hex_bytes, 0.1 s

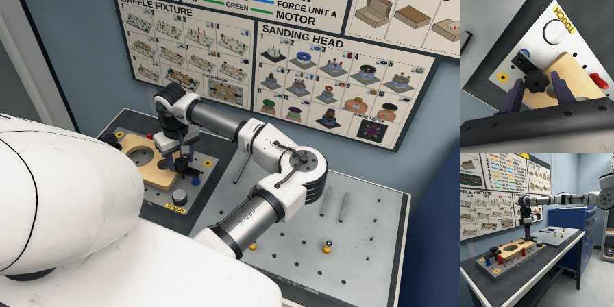R -142 788 686, 0 100 0, -82 0 -57, 48. Base. Camera 887, 0 74 67, 100 0 0

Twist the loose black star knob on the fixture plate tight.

800800800800800800C4E800800800
